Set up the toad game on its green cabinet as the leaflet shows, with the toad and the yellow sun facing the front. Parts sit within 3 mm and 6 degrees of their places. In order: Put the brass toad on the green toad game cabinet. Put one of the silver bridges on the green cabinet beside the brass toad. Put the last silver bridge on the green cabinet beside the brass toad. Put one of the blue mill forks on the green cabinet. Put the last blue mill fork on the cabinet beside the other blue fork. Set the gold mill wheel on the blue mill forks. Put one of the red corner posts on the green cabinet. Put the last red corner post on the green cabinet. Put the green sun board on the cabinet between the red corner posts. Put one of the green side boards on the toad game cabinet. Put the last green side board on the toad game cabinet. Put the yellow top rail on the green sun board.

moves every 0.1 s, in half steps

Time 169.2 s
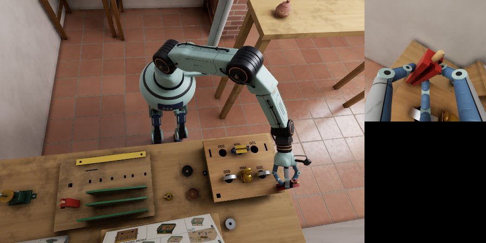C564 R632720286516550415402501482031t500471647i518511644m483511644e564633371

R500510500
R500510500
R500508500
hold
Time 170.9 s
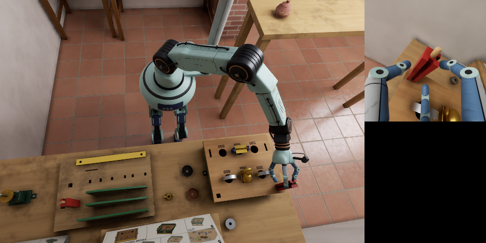C564 R631721288516550415402501482066t500458647i536520647m465520647e563632372

R479470539
R448466530
R417464516499500502500
R397468507
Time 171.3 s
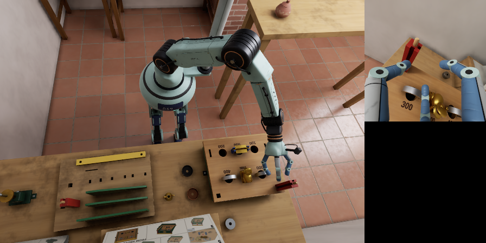C564 R617712295517550415402501481068t500458647i536521646m464521647e556620376

R393476501
R390484498
R390490498
R390494498
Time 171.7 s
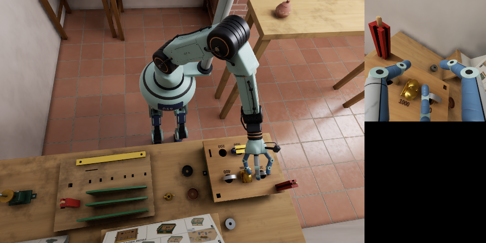C564 R597709295517550415402501481068t500458647i536521646m464521647e543609376

R391496496
R391500496
R391504496501502503500
R391506496501504503500
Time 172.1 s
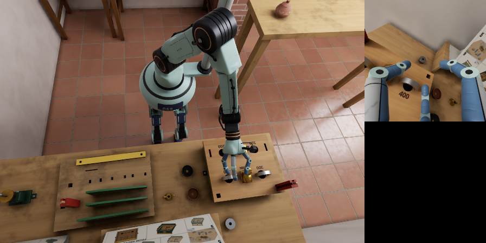C564 R570710294516550415402500482068t500458647i536521646m464521647e531603375

R391506496
R391508496502502501500
R391508496502502501500
R389510495501504503500
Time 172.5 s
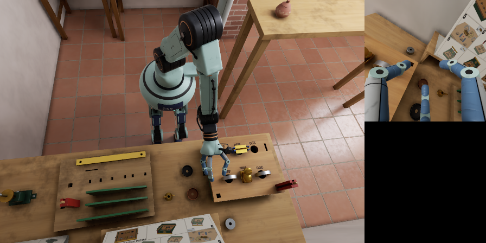C564 R546711293515551415401500483068t500458647i536521646m464521647e520600374

R389510493
R391512494501502503500
R391512494
R391510494502502501500
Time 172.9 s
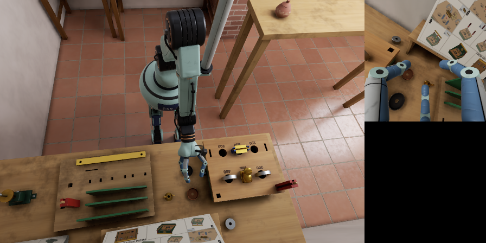C564 R522714291513552416401499484068t500458647i536521646m464521647e509599371

R391510496
R392508499
R392510499499502502500
R392510499
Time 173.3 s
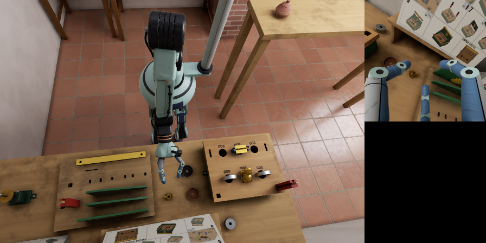C564 R501716291513552416401499484068t500458647i536521646m464521647e496600368

R392508499500502500500
R389506500
R389506500
R389506500498502499500
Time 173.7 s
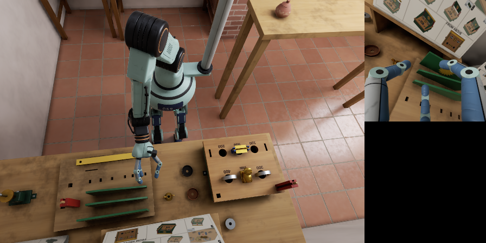C564 R475717290512552415401499485068t500458647i536521646m464521647e482602367

R389508500
R390506498499500497500
R390506498499500497500
R389508500
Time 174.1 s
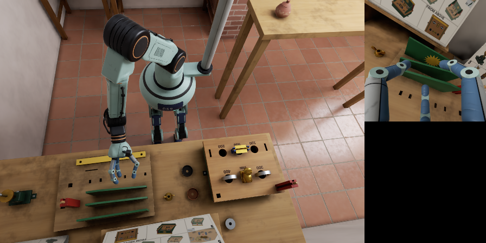C564 R451719290513551415401501485068t500458647i536521646m464521647e468607367

R391508500498500499500
R392510499
R391512496
R393514495
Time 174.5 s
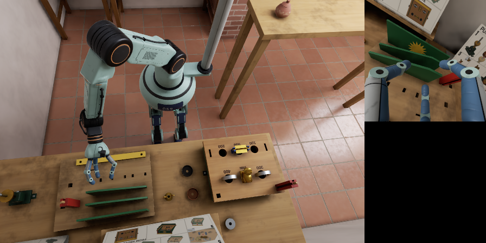C564 R427721289514550415401501484068t500458647i536521646m464521647e454613368

R393516490
R393520484
R398522475501500503500
R403526462
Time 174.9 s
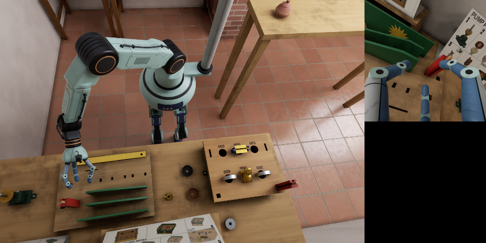C564 R405726284514551415401501483068t500458647i536521646m464521647e441624368

R414530451501500503500
R439534446
R468532443
R488528451
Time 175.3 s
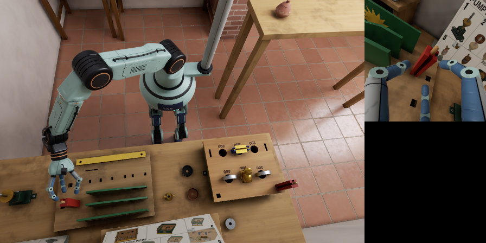C564 R393733273515552416401500483068t500458647i536521646m464521647e434639363

R502520465
R505510481
R503502492
hold
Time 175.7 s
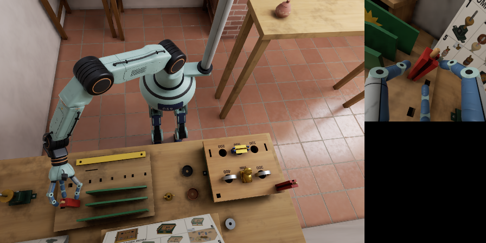C564 R394735269514551415401500484068t500458647i536521646m464521647e434643360

hold
R502506490t500506500i495497500m505497500
R502512482t500512500i490494500m510494500
R503512480t500512500i490494500m511494500
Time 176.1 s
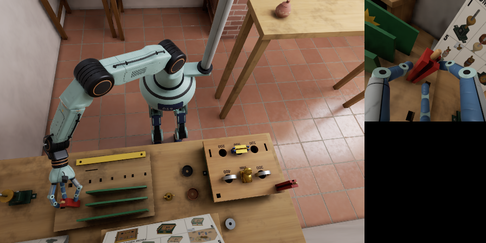C564 R394736267514551415401500484054t500466647i531518647m469518647e434644359

R504510482499500502500t500513500i490494500m511494500
R502506490t500513500i490494500m511494500
Rt500506500i490494500m511494500
Rt500504498i497497498m502497498
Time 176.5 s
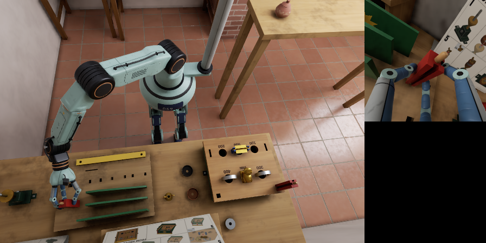C564 R394737265514551415401499483037t500472648i522515648m480514648e435646358

R500502500t500509495i493493495m506494495
Rt500516493i490490493m510491493
Ri489490494m511490494
Ri492489495m508491495
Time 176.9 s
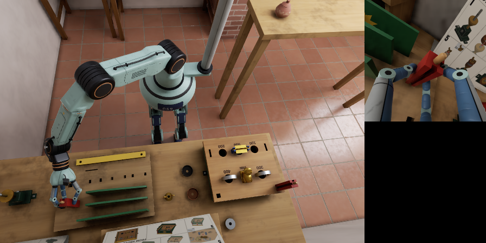C564 R395737265514551415401499484030t500472647i517514644m484513644e435646358

Ri494489496m505491496
Ri496489497m504490497
Ri497488497m503490497
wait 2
R500484500i498487496m502490497
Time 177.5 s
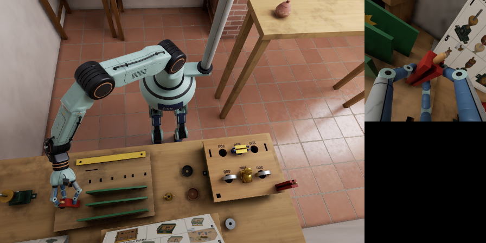C564 R395737265514551415401499484030t500472647i517513644m484512644e435646358

R500466500
R502450501500502500500
R506438502501506503500t500516493i499488497m501490498
R518424504500518504500
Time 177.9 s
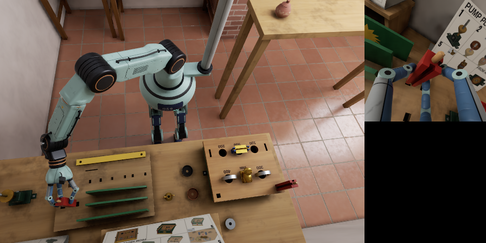C564 R395725265510552415401498488031t500471647i518512644m484511644e438638360

R531414507499528508500t500517493i500488497m500490498
R541418509498530510500
R544430508497532509500i499489498m499490498
R545444506497530508500
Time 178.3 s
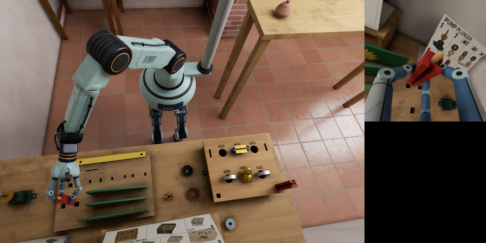C564 R403709267486549414401491511031t500471647i518511644m484511644e453618363

R544454503498526506500
R544460501497524503500
R546468502497522503500
R549476501497520501500
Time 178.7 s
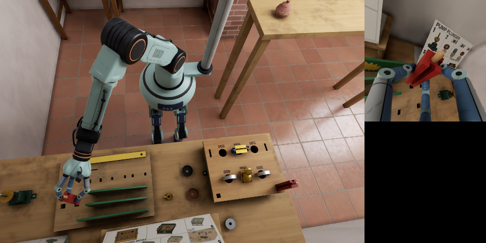C564 R412701268470547417405489528031t500471647i518511645m484511644e466608366

R551480500498518499500
R554484498499518497500
R556486497500518496500
R561488497498518495500
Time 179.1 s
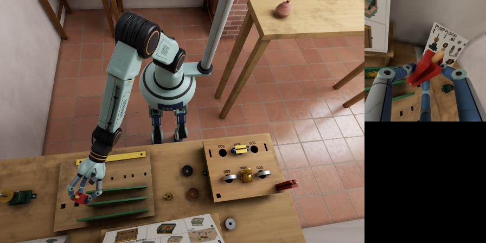C564 R424697268460547421409492541031t500471647i518511645m484511644e476604367

R565490496498516495500
R568492495496516494500
R570496494496516494500
R573498493496516492500
